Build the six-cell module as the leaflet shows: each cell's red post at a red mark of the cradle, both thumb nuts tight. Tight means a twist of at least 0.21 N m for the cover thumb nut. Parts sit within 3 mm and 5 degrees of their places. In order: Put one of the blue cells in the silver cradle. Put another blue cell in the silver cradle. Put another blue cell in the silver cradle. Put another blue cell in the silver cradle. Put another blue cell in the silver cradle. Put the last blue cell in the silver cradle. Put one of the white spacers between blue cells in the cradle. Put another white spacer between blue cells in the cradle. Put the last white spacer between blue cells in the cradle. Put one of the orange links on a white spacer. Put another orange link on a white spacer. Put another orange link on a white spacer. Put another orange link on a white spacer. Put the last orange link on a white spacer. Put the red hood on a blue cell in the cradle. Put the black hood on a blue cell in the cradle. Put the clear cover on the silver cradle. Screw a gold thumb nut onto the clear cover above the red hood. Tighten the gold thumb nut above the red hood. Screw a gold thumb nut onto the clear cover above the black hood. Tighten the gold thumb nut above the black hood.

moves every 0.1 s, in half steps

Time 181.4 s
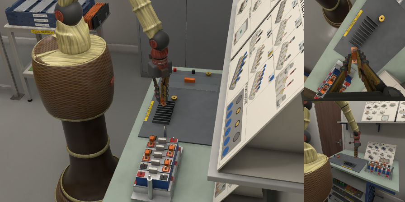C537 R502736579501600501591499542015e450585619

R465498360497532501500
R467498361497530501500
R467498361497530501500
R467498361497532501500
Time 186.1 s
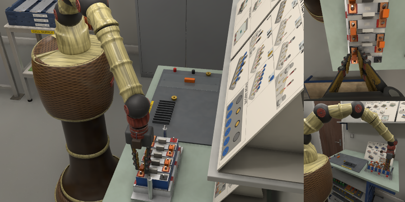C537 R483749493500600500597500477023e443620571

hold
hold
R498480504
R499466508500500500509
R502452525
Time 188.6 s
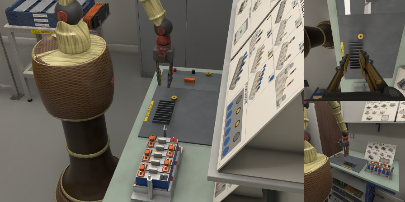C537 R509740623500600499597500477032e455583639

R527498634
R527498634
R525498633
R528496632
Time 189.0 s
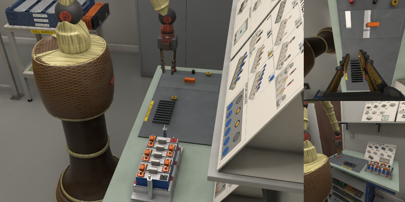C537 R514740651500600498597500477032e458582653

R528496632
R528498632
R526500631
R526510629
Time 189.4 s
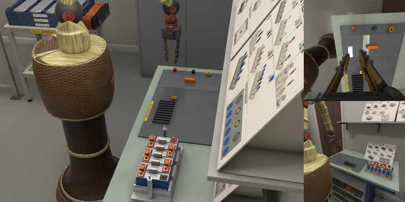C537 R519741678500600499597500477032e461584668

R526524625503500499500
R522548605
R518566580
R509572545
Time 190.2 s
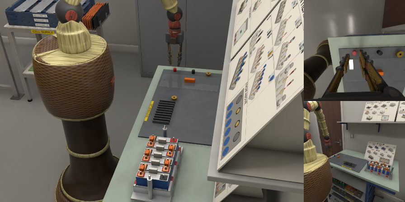C537 R524760700500600499597500477032e473600683

hold
hold
hold
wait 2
R497496497
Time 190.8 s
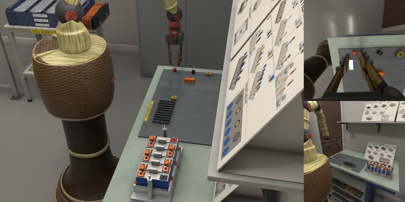C537 R524761700500600500597500477032e474601683

R496496494
hold
hold
hold
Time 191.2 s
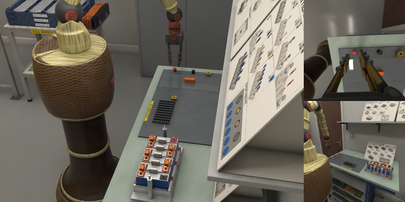C537 R524761699500600500597500477032e474601683

R500504500
R499514502
R499530502
R497540501
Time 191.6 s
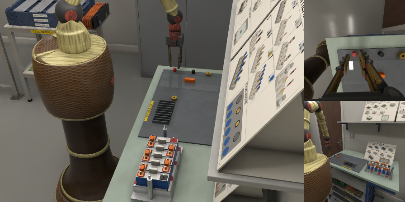C537 R524765700500600500597500477032e475603684

R498536499
R498522499
hold
hold
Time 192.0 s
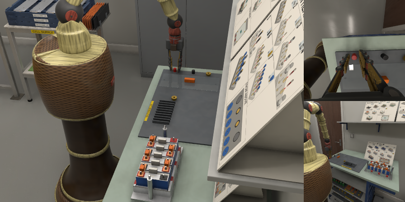C537 R525770700500600500597500477032e478608685

hold
R499498497500500500468
R499498497
hold
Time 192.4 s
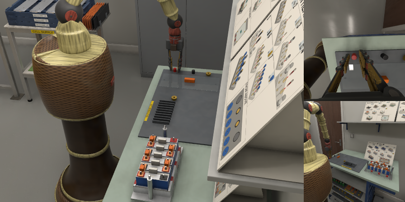C537 R525770700500600500597500477032e478608685

hold
hold
hold
hold
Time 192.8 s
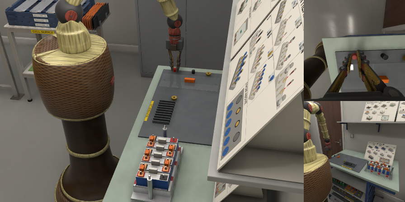C537 R525770700500600500597500477017e478608685

hold
hold
hold
hold
hold
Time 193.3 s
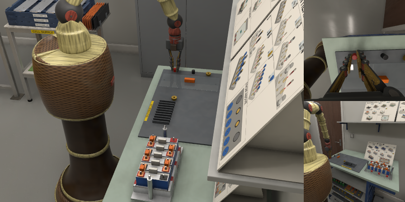C537 R525770700500600500597500477016e478608685

R499484497
R498468495
R497432477
R493404456
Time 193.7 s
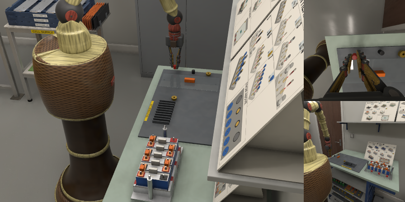C537 R525761697501600500597499477016e475603683

R495386430
R492390409
R492404394
R491422385
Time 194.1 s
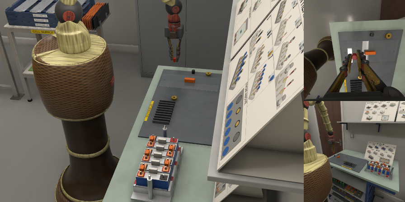C537 R523740678501600501597499477016e464587670

R492450374
R491476365
R489494360
R490496358
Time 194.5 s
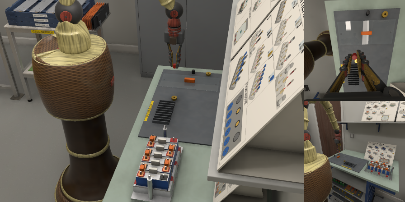C537 R522736651500600501597500477016e460582656

R488498357
R487498359
R487498359
R490498358
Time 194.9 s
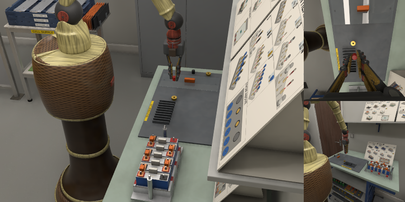C537 R520736622500600501597500477016e459583642

R490498358
R491498356
R490498358
R487498359
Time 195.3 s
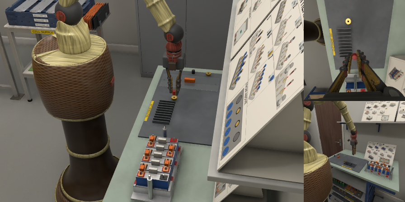C537 R518736593500600501597500477016e458586627

R489498360
R490498358
R489498360
R489498360
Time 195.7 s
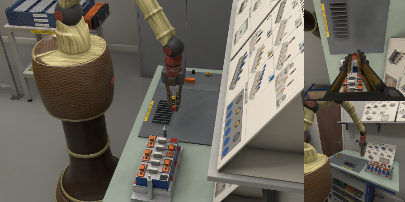C537 R516736564500600501597500477016e458592612

R491498361
R490498367
R490500387
R493502412
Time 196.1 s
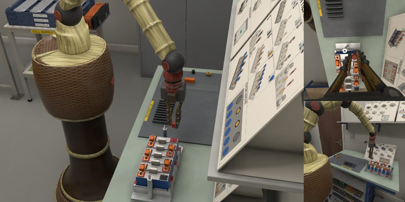C537 R514736538500600501597500477016e458600598

R496516450
R499528478498500499500
R499532497
R499520502
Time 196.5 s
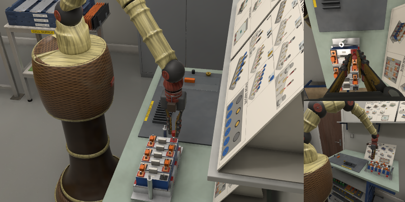C537 R514742533500600500597500477016e459606593

R497508503
R497502503
hold
hold
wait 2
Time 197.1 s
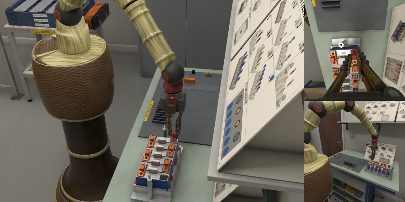C537 R514743533500600500597500477016e459607593

R498494504
R499494508
hold
hold
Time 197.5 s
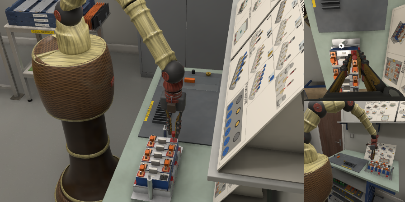C537 R514743534500600500597500477016e459606594

hold
R497504501
R497510501
R498520504
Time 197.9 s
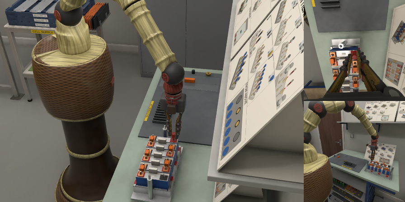C537 R514745533500600500597500477016e459607593

R498522504
R498522504
R499516502
R499506502
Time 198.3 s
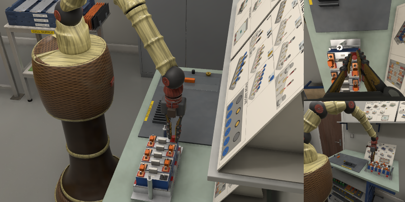C537 R514749534500600500597500477016e461610592

hold
hold
R499504502500500500511
hold
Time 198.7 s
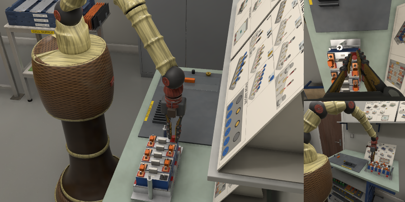C537 R514749534500600500597500477016e461610592

hold
hold
hold
hold
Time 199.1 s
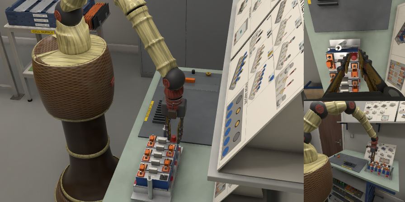C537 R515750533500600500597500477027e461611592

R496492505
hold
hold
hold
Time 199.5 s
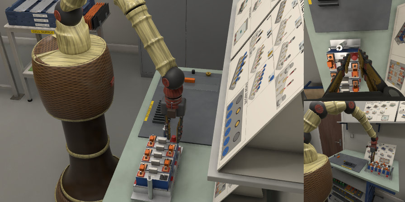C537 R514749534500600500597500477027e461610592

hold
R498480504
R499462508500500500505
R505436528
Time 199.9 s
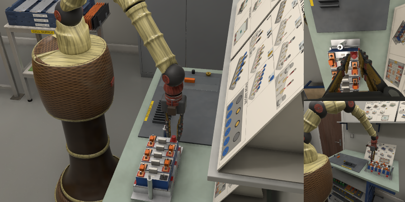C537 R515745534500600500597500477027e460608593

R509426559
R518440593
R523470621
R528492636
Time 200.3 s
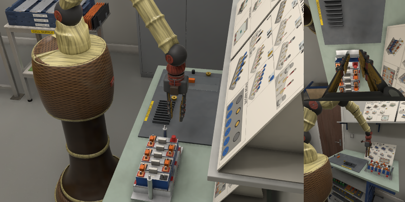C537 R519736555500600499597500477032e459597604

R531494638
R528496641
R528496641
R528496641
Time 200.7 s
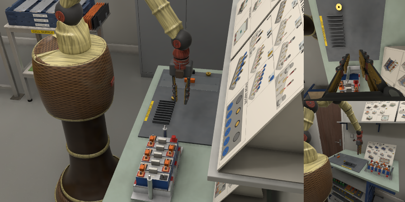C537 R525735583500600499597500477032e462591619

R528498641
R530498642
R530498642
R530498642
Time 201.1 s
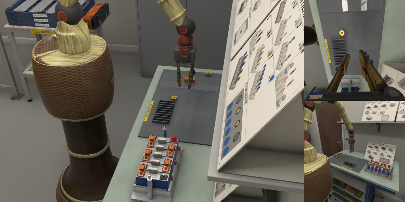C537 R532736612500600499597500477032e465589634

R528498641
R528496641
R528498641
R531498640
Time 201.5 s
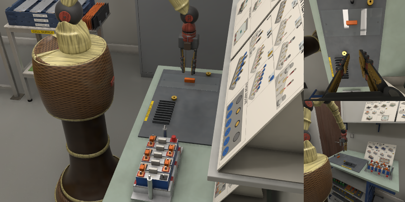C537 R538735641500600499597500477032e468588649

R531498638
R530500637
R530504637501500498500
R527522634
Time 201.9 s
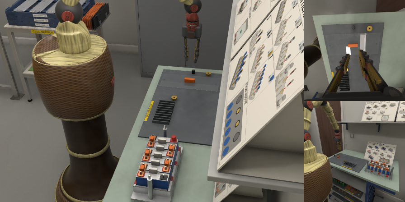C537 R545736670500600498597500477032e472590663

R527540628
R524568611
R521584588
R510586552
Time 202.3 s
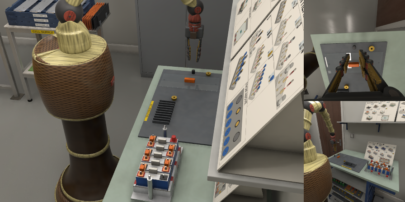C537 R549751692499600498597500477032e480602676

R503572523
R498548504
R497524497
R497506497
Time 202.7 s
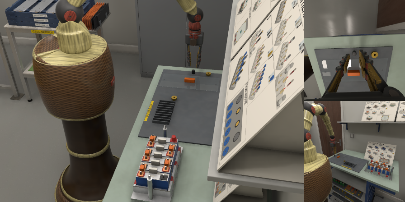C537 R550760693500600499597500477032e484609679

hold
hold
hold
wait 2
R498498495
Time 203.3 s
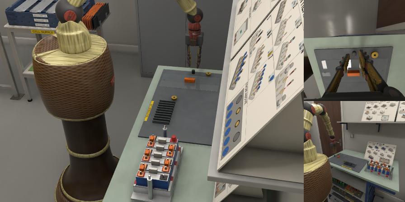C537 R550761693500600499597500477032e485610679

R496498494
hold
R497496497
hold
hold
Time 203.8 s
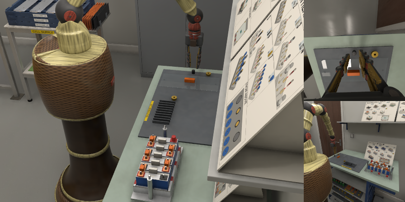C537 R550761693500600499597500477032e485610678

R498500499
R498506499
R496522498
R497538497
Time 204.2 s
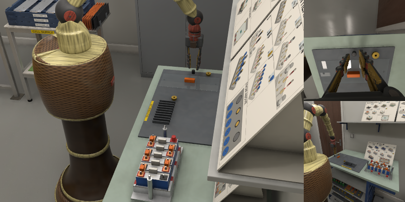C537 R550764693500600499597500477032e486611679

R497538497
R501526498
R498510499
Re516510503
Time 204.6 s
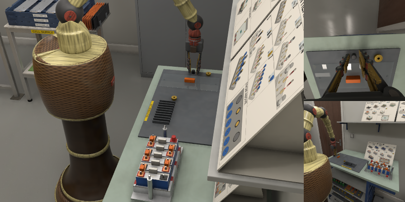C537 R550770693500600499597500477032e488616679

R496496498
R496496498500500500468
hold
hold
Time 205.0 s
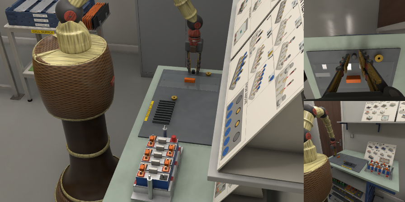C537 R550770693500600499597500477030e488616679

hold
hold
hold
hold
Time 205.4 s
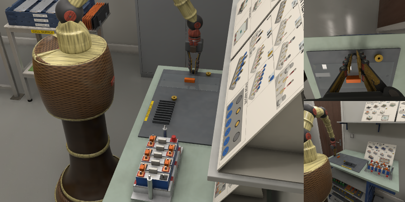C537 R550770693500600499597500477016e488616679

hold
hold
hold
R499484497
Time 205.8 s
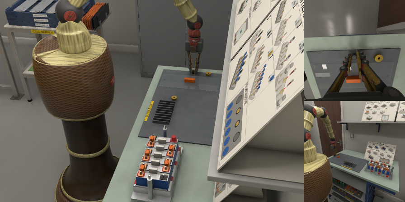C537 R550770693500600499597500477016e488616679

R497468492
R493432475
R487402455
R483386429
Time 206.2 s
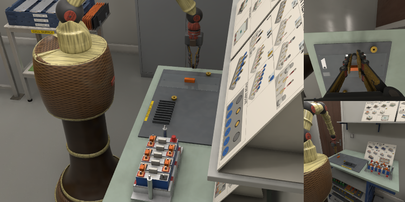C537 R549755687501600500597499477016e483606675

R477392407
R473416388
R472442379
R467472370
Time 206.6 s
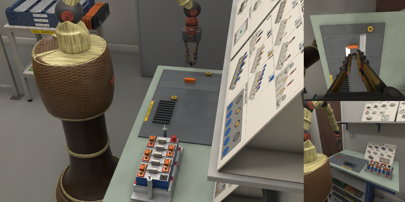C537 R543740664501600500597499477016e474593663

R468488364499500502500
R467498361
R465498360
R465498360
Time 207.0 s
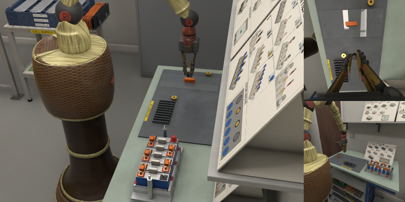C537 R537740635500600501597500477016e470590648

R465498360
R465498360
R465498360
R465498360
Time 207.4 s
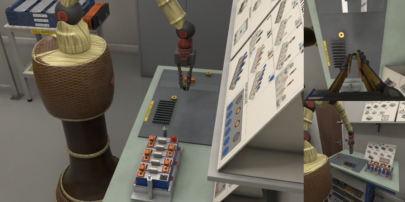C537 R530740607500600501597500477016e467590633

R465498360
R467498361
R467500361
R467498361
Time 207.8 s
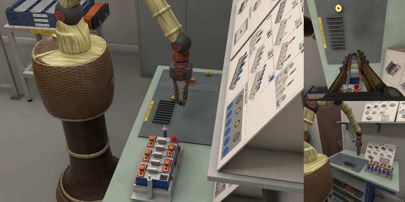C537 R524740578500600501597500477016e464593619

R467498361
R466498363
R468498364
R468498364
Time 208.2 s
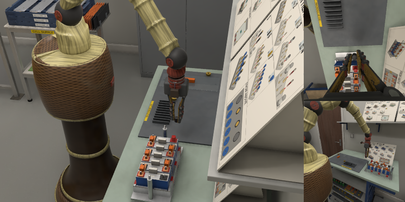C537 R517740549500600501597500477016e461599604

R468498364
R466498363
R468498364
R468496364
